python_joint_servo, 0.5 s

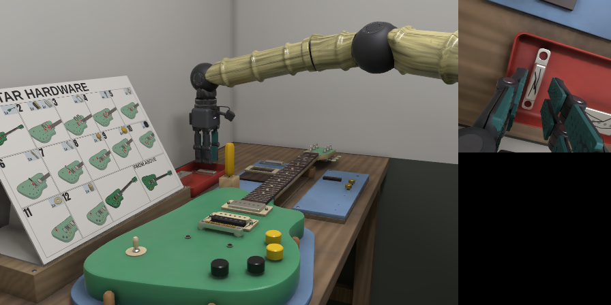R joints 101 39 50 38 -58 -77 -1, 954 -621 50, 0 0 -100, 11 99 0, 30. Torso joints 634. Base. Camera 469 568 379, 32 -92 -24, -94 -33 0
arm.servo_j([1.764, 0.679, 0.867, 0.666, -1.013, -1.350, -0.016])
arm.gripper.move(0.030)
torso.move(0.634)
base.move(0.000, 0.000, 0.000)

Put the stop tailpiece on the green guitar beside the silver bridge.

arm.servo_j([1.913, 0.832, 0.833, 0.862, -1.080, -1.373, 0.009])
arm.gripper.move(0.035)
